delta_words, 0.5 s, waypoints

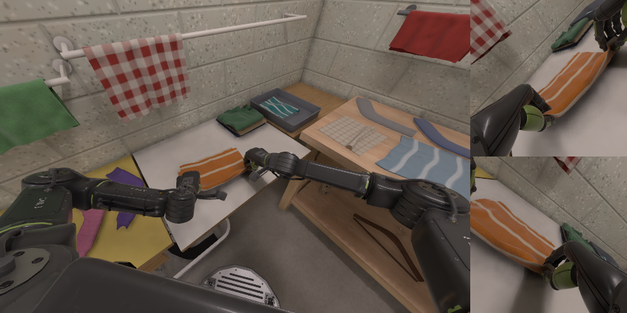R 60 538 422, -16 97 20, -50 -25 83, 0, tips 17 44 122, 22 58 126, 5 58 125, -12 52 122, -27 54 109. L -143 535 316, -4 97 23, 16 23 -96, 0, tips 12 -38 126, 17 -52 126, 4 -50 126, -12 -47 122, -28 -49 109. Base. Head 12 48. Camera 575, 0 74 67, 100 0 0

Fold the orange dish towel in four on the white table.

R right 2 down 2 near 3 tipaway 0t501516493i499487495m500495498l500501500 L right 2 down 2 near 3 tipaway 0t506471488i503516493m501508495r500500500l500500500 B500500500
